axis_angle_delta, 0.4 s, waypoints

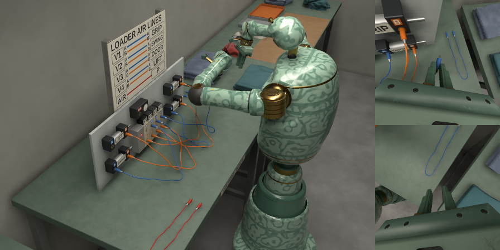R 400 -337 225, 15 15 -98, 71 -71 0, 26. L 490 -84 215, 51 -26 -82, -44 -90 1, 11. Base. Camera -254 1625 1234, 36 -74 -57, -89 -45 1

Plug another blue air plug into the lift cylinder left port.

right position: 0.0 0.0 0.0; rotation: -0.91 0.25 -0.34 0.1
left position: -3.5 14.2 2.3; rotation: 0.40 0.86 0.32 16.1; gripper: 0.7
base: 0.0 0.0 0.0
